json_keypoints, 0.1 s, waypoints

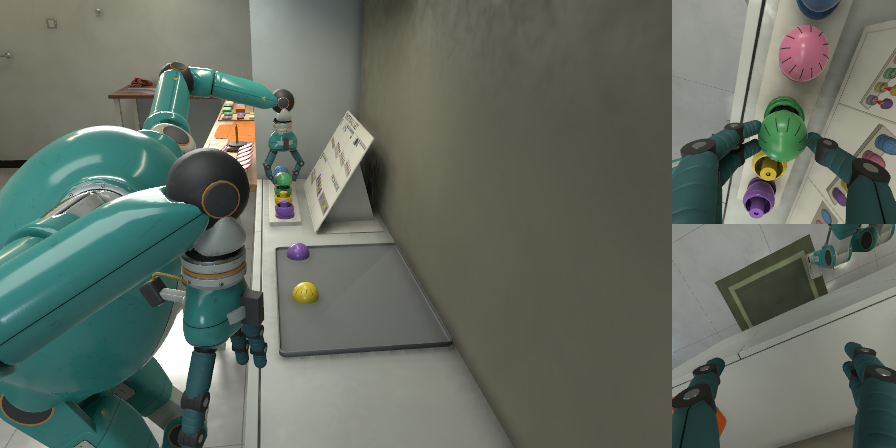R 250 -480 168, 0 0 -100, 36 93 0, 126, tips 0 -75 146, 12 74 147, -12 74 147. L 358 580 83, 0 0 -100, 98 21 0, 46, tips 0 31 145, 12 -32 146, -12 -32 146. Base. Camera 301 -908 543, 14 91 -38, 99 -14 2
{"right": {"points": [250.1, -480.2, 288.0, 223.3, -548.4, 168.1, 276.2, -412.2, 167.9], "thumb": [0.0, -74.9, 145.6], "index": [11.5, 73.7, 146.7], "middle": [-11.5, 73.7, 146.7]}, "left": {"points": [357.8, 580.1, 203.5, 389.9, 586.9, 83.5, 325.5, 573.1, 83.5], "thumb": [0.0, 31.4, 144.9], "index": [11.5, -31.5, 146.4], "middle": [-11.5, -31.6, 146.4]}, "base": [0.0, 0.0, 0.000]}

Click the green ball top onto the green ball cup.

{"right": {"points": [249.0, -479.7, 288.3, 223.4, -548.6, 168.5, 274.3, -411.6, 168.0], "index": [11.5, 73.6, 146.8], "middle": [-11.5, 73.6, 146.8]}, "left": {"points": [356.3, 587.6, 193.8, 380.7, 592.9, 73.7, 330.9, 582.2, 73.9], "thumb": [0.0, 15.3, 140.9], "index": [11.5, -18.0, 143.5], "middle": [-11.5, -18.0, 143.5]}, "base": [0.1, -0.5, 0.000]}
